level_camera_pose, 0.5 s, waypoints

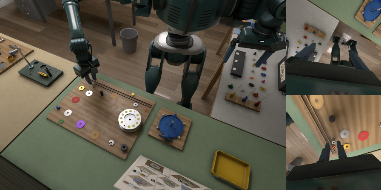R -249 616 533, 0 100 0, -59 0 -81, 23. L 390 405 456, 0 100 0, -98 0 19, 110. Base. Camera 681, 2 81 58, 100 -2 0
R438654383500600500441500419023 L597601364500600500402500519110 B500500500

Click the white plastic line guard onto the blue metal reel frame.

R438663383500600500441500419023 L598601364
